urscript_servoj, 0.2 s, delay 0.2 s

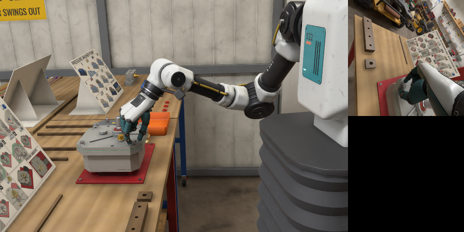R joints 3 39 120 41 -77 -18, 451 -342 1020, 13 -19 -97, 84 55 0, 11, tips 15 28 124, 15 65 125, 6 43 70, -10 40 64, -22 40 57. Torso joints 462. Base. Camera 414 702 1442, -8 -94 -32, -99 10 -4
servoj([0.0589, 0.6805, 2.0889, 0.7227, -1.3408, -0.3097])
rq_move(226)
set_thumb([0.015, 0.028, 0.124])
set_index([0.015, 0.065, 0.125])
set_middle([0.006, 0.043, 0.070])
set_ring([-0.010, 0.040, 0.064])
set_little([-0.022, 0.040, 0.057])
set_torso([0.462])
set_base([0.000, 0.000, 0.0000])

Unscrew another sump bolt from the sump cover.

servoj([0.1399, 0.3794, 2.0621, 0.1431, -1.5789, 0.4190])
set_middle([0.006, 0.043, 0.073])
set_ring([-0.010, 0.040, 0.065])
set_little([-0.021, 0.040, 0.059])
set_base([0.000, 0.000, -0.0001])
